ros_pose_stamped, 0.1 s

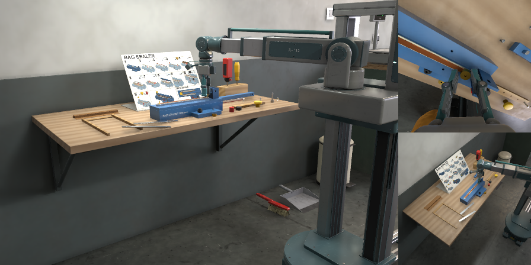R 260 -597 913, 0 0 -100, -85 -52 0, 28. Base. Camera 1324 869 1227, -55 -79 -27, -82 57 -1
pose: {position: {x: 0.2603, y: -0.5974, z: 0.9129}, orientation: {x: 0.873, y: -0.488, z: 0.001, w: 0.000}}
gripper: {position: 0.0282}
base: {forward: 0.0000, left: 0.0000, turn_left: 0.000}

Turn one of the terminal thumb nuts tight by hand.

pose: {position: {x: 0.2590, y: -0.5982, z: 0.9130}, orientation: {x: 0.885, y: -0.465, z: 0.000, w: 0.001}}
gripper: {position: 0.0367}
base: {forward: -0.0001, left: 0.0000, turn_left: 0.000}
